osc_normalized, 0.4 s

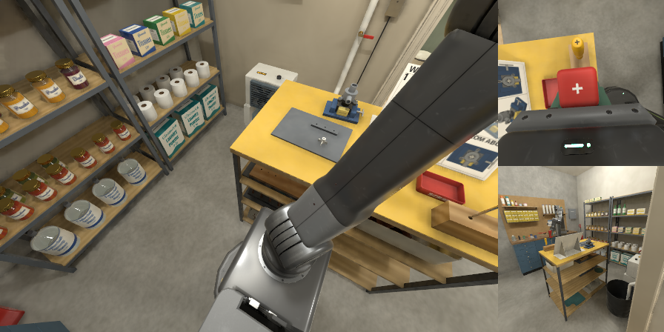R 381 -427 1129, -2 -40 -92, -100 5 0, 42. Base. Head 29 54. Camera -105 33 1518, 51 28 -81, 48 -88 0

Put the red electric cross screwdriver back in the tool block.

[-0.004, 0.002, -0.081, 0.000, 0.000, 0.000, 0.47, 0.000, 0.000, 0.000, 0.000, 0.000]
